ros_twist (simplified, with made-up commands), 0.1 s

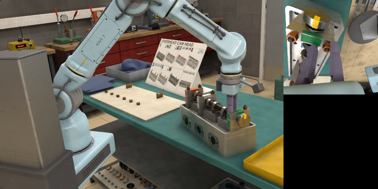R 227 -525 166, 0 0 -100, -97 24 0, 23. Base. Camera -688 -627 535, 87 39 -32, 38 -92 -9

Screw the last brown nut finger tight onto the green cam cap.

twist: {linear: {x: 0.000, y: 0.000, z: 0.000}, angular: {x: 0.00, y: 0.00, z: 0.00}}
gripper: {position: 0.015}
cmd_vel: {linear: {x: 0.000, y: 0.000}, angular: {z: 0.00}}
